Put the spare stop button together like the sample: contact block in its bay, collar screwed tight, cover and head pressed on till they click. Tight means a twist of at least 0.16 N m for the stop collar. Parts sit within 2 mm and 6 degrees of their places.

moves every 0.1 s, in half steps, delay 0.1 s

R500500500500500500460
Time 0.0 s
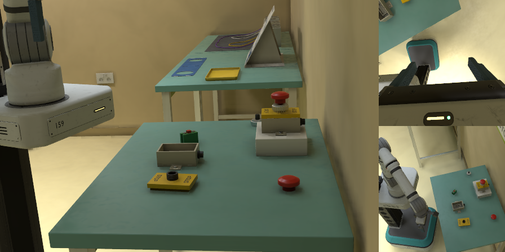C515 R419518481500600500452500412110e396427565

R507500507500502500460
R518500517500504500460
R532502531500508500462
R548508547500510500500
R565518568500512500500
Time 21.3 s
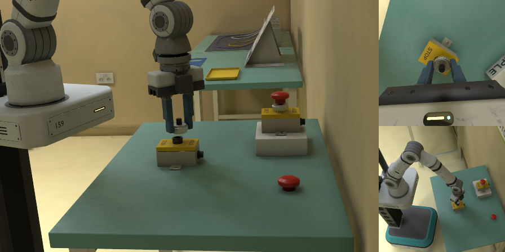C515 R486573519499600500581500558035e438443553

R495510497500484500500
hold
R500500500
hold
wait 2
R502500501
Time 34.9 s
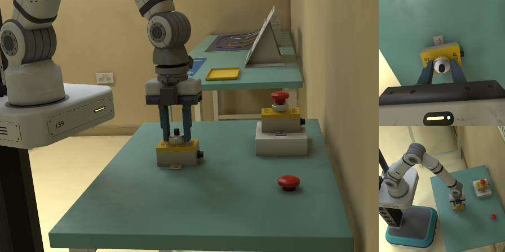C515 R485577519500600500598500482035e440445552

hold
R500500500500500500497
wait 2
R500502500500528500492
R500504500500558500500
R500504500500584500500
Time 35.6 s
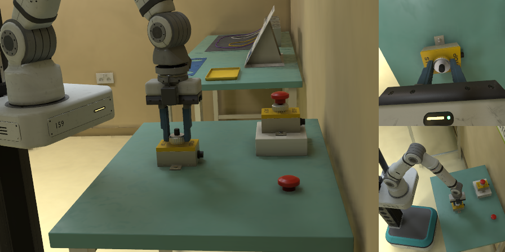C515 R485577519500600500595500470034e440445552

R498504499500600500504
R497504501500608500500
R497504501500610500500
R497504501500612500500
R499504502500612500500
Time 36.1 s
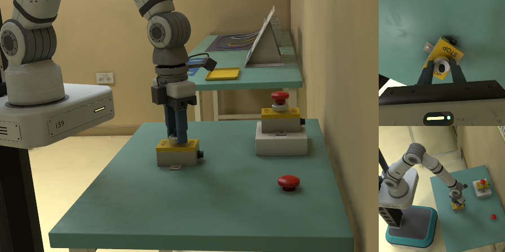C515 R485578519500600500532500405034e440445552

R500504500500612500500
R500504500500610500500
R500504500500610500500
R499504502500612500500
R499504502500612500500
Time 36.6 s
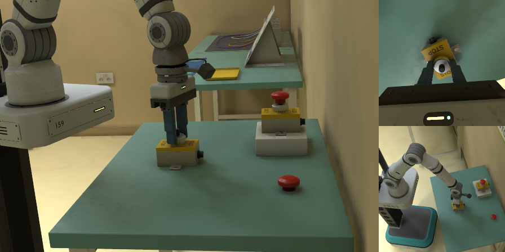C515 R485578519501600500435500424034e440445552

R499504502502612501500
R499504502502610501500
R499504502500610500500
R499504502500612500500
R499504502500612500500
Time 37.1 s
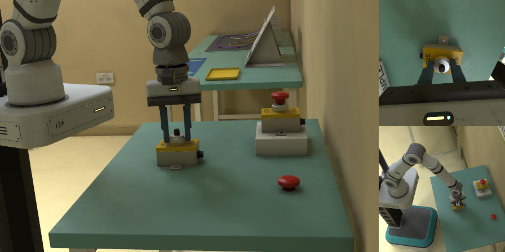C515 R486578519500600499401500516034e440445552

R499504502500612500500
R499504502500610500500
R499504502500610500500
R499504502500612500500
R501504503500612500500
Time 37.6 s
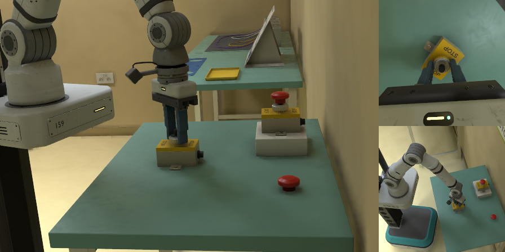C515 R486578519500600499462501593034e440445552

R502504501500606500514
R500504500500582500509
R500504500500552500500
R500502500500510500500
R500498500500468500500
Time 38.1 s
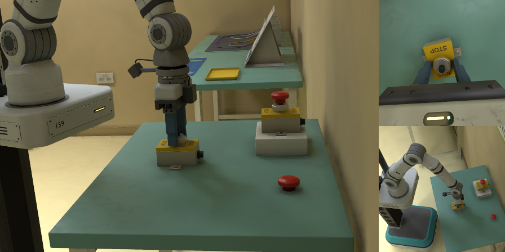C515 R486578519499600500533500595043e440445551

R500498500500428500500
R500498500500402500500
R500498500500392500500
R500498500500388500500
R500498500500388500500
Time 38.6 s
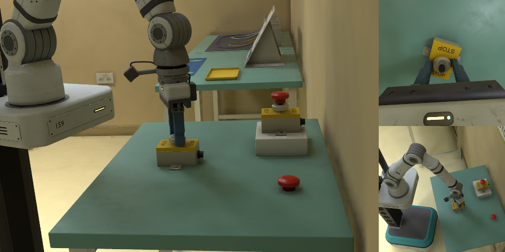C515 R486578519500600499457501590043e440445552

R499498502500388500500
R499498502500388500500
R499500502502390501500
R500500500502390501500
R500500500500388500500
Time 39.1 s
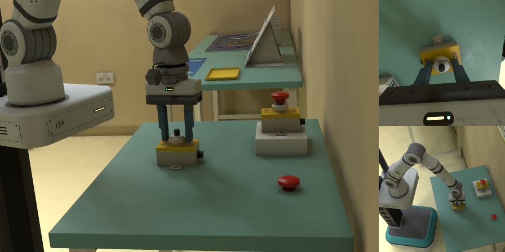C515 R486578520500600500400500508043e440445552

R498500499500388500500
R498500499500388500500
R500500500500388500500
R500500500500390500500
R500498500500390500500
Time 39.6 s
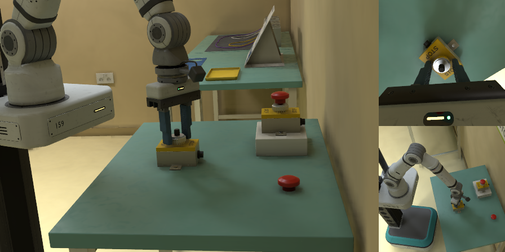C515 R485578520500600500443500418043e440445552

R500500500500388500500
R500500500500388500500
R500500500500388500500
R500500500500388500500
R500500500500388500500
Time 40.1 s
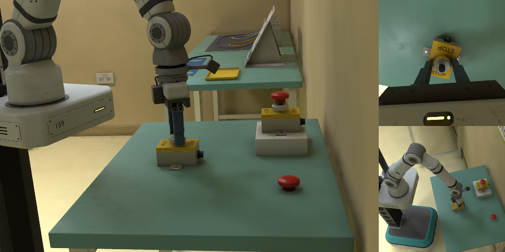C515 R485578519500600501542500409043e440445552

R500498500500390500500
R500498500500394500489
R500500500500418500500
R500500500500446500500
R500500500498472499500
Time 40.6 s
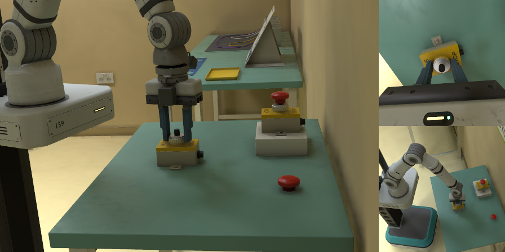C515 R485578519500600501597501475035e440445552

hold
R499500502500500500496
hold
hold
hold
